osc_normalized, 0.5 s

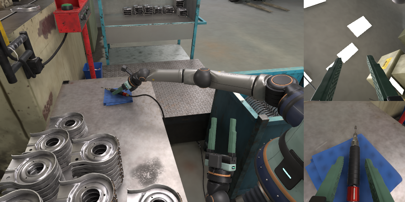R 636 -687 819, 62 -46 -64, -61 -79 -2, 42. L 306 -131 1029, -23 -66 72, 60 -68 -43, 50. Camera 596 308 1456, -13 -80 -59, -99 16 0

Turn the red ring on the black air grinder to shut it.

[-0.051, 0.038, 0.145, 0.000, 0.000, 0.000, -0.06, 0.000, 0.000, 0.000, 0.000, 0.000, 0.000, -0.25]
